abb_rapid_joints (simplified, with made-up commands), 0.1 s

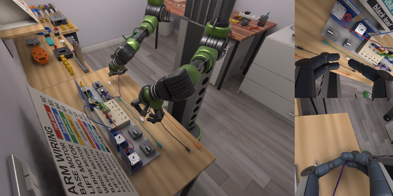R joints -24 -14 90 -40 -70 -147, 329 -229 844, -29 -48 -83, -96 19 23, 0, tips 0 -7 128, 12 2 128, -12 11 132. L joints 22 -4 104 50 -92 103, 463 258 979, 7 -16 -98, 48 -86 18, 17, tips 0 18 130, 12 -17 130, -12 -16 130. Torso joints 795. Base. Camera 722 606 1502, -43 -57 -70, -81 59 2
T_ROB_R: MoveAbsJ [-24.4,-14.0,90.1,-40.1,-70.1,-147.2], v10, fine, tool0;
T_ROB_R: g_MoveTo 0.0;
T_ROB_R: Set_thumb [0.0,-7.4,128.4];
T_ROB_R: Set_index [11.5,2.3,128.3];
T_ROB_R: Set_middle [-11.5,11.4,132.0];
T_ROB_L: MoveAbsJ [21.9,-3.6,104.3,49.8,-92.2,103.2], v10, fine, tool0;
T_ROB_L: g_MoveTo 17.3;
T_ROB_L: Set_thumb [0.0,17.7,129.5];
T_ROB_L: Set_index [11.5,-17.1,130.3];
T_ROB_L: Set_middle [-11.5,-16.3,130.2];
Set_torso [794.9];
Set_base [0.0,0.0,0.0];

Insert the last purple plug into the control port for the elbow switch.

T_ROB_R: MoveAbsJ [-26.5,-15.3,94.5,-41.9,-71.3,-139.2], v200, fine, tool0;
T_ROB_R: Set_thumb [0.0,-3.3,126.4];
T_ROB_R: Set_index [11.5,1.5,127.9];
T_ROB_R: Set_middle [-11.5,-0.5,124.1];
T_ROB_L: g_MoveTo 17.7;
T_ROB_L: Set_thumb [0.0,17.9,129.6];
T_ROB_L: Set_index [11.5,-17.4,130.4];
T_ROB_L: Set_middle [-11.5,-16.6,129.7];
Set_base [-0.1,0.0,0.0];
